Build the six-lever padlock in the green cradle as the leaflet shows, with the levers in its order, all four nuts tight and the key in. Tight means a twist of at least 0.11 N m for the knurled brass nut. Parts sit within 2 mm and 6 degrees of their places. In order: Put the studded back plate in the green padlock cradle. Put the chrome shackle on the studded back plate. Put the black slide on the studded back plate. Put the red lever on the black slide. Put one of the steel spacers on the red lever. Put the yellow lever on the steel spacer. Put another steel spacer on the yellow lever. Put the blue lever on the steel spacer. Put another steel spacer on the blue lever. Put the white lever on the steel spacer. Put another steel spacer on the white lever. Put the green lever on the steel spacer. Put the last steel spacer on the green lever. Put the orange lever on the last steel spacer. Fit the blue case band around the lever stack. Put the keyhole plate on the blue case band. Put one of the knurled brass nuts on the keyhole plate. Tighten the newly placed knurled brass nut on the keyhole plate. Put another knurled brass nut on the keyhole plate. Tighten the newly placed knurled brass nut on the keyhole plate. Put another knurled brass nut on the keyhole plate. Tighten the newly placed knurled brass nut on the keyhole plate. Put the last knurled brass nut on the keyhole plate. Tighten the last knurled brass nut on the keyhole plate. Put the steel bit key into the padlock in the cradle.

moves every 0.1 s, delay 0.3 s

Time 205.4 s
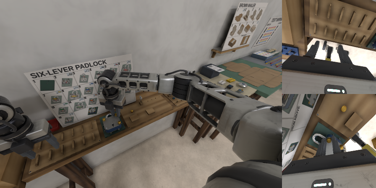C540 R467612337500600500599500487020e538555323 L413603289500600500588500548061e378527230

R500500500500441500500
R500500500500449500488
R500500501500490499500
R500500500500535500500
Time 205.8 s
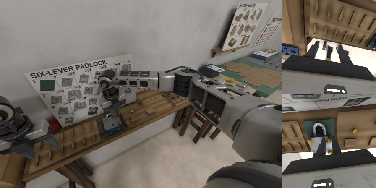C540 R467612337500600500573500569020e538552324 L413603289500600500588500548061e378527230

R500500500500555500500
R500500500500559500500e499508498
R500500500500560500500
R500500500500560500500
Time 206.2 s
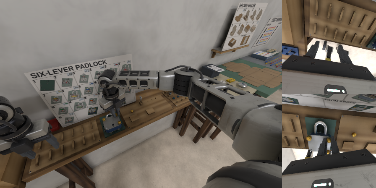C540 R467612337500600500576500565014e538551324 L413603289500600500588500548061e378527230

R500500500500559500500
R500500500500559500500
R500500500500559500500
R500500500500559500500e500511496
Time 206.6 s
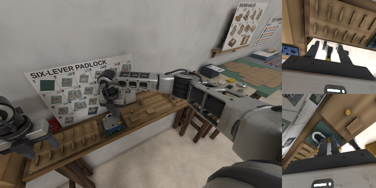C540 R467612337500600500598500481014e538554323 L413603289500600500588500548061e378527230

R500500500500559500500
R500500500500560500500
R500500500500560500500
R500500500500551500514
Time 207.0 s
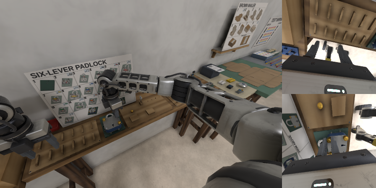C540 R467612337500600500547500412014e538558322 L413603289500600500588500548061e378527230

R500500500500509500506
R500500500500465500500
R500500500500445500500
R500500500500441500500
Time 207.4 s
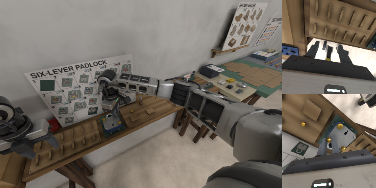C540 R467612337500600500473500404026e537561321 L413603289500600500588500548061e378527230

R500500500500440500500
R500500500500440500500
R500500500500441500500
R500500501500441500500
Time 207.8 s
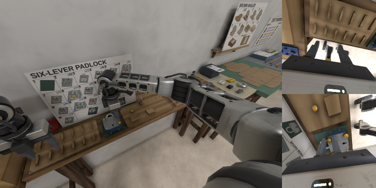C540 R467612337500600500551500414020e537558322 L413603289500600500588500548061e378527230

R500500500499441500500
R500500500500441500500
R500499500500441500500
R501500500500440500500e500498501
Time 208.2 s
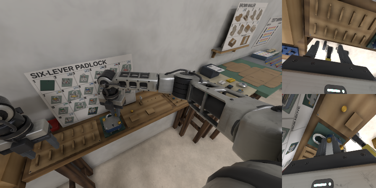C540 R467612337500600500599500487020e538554323 L413603289500600500588500548061e378527230

R500500500500440500500
R500500500500445500500
R499499500500466500500
R500500500500488500500
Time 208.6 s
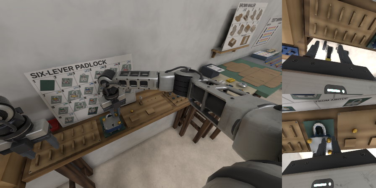C540 R467612337500600500572500569020e538552324 L413603289500600500588500548061e378526230

hold
hold
R500500500500525500488
R500500500500550500500
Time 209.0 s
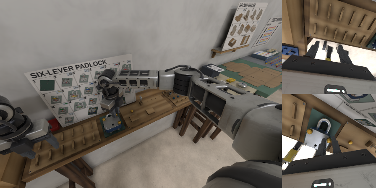C540 R467612337500600500538500593020e538551324 L413603289500600500588500548061e378526230

R500500500500559500500
R500500500500559500500
R500500500500559500500
R500500500500560500500
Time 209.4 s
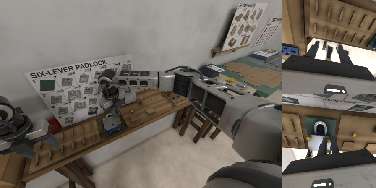C540 R467612337500600500576500565014e538552324 L413603289500600500588500548061e378526230

R500500500500560500500
R500500500500559500500e499509497
R500500500499559500500
R500500500499559500500
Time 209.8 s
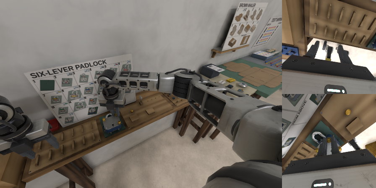C540 R467612337500600500598500481014e538554323 L413603289500600500588500548061e378526230

R500500500500559500500
R500500500500560500500
R500500500500560500500
R500500500500551500515
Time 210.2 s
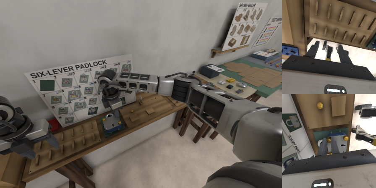C540 R467612337500600500547500412014e538557322 L413603289500600500588500548061e378527230

R500500500500509500506
R500500500500465500500
R500500500500445500500e500495502
R500500500500441500500
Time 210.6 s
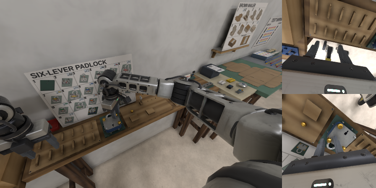C540 R467612337500600500473500404024e537560321 L413603289500600500588500548061e378527230

R500500500500440500500
R500500501500440500500
R500500500500441500500
R500500500500441500500
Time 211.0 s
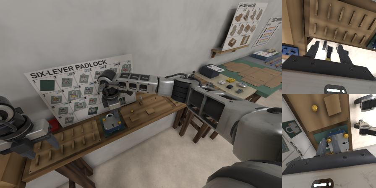C540 R467612337500600500551500414020e538558322 L413603289500600500588500548061e378527230

R500500500500441500500
R500500500500441500500
R500500500500441500500
R500500500500440500500
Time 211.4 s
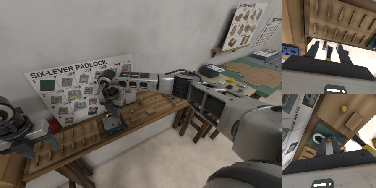C540 R467612337500600500599500487020e538555323 L413603289500600500588500548061e378527230

R500500500500440500500
R500500500500449500488
R500500500500491500500
R500500500500535500500e501507498
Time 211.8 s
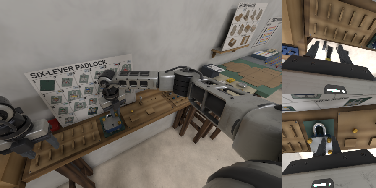C540 R467612337500600500572500569020e538552324 L413603289500600500588500548061e378527230

R500500500500555500500
R500500500500559500500
R500500500500560500500
R500500500500560500500
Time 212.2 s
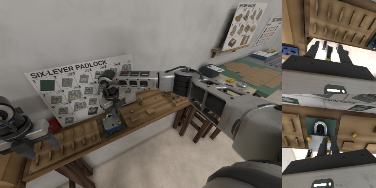C540 R467612337500600500576500565014e538552324 L413603289500600500588500548061e378527230

R500500500500559500500
R500500500500559500500
R500500500499559500500
R500500500500559500500
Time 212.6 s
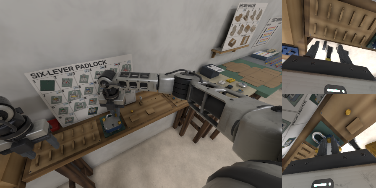C540 R467612337500600500598500481014e538555323 L413603289500600500588500548061e378527230

R500500500500559500500
R500500500500560500500
R500500500500560500500e499511496
R500500500500551500514
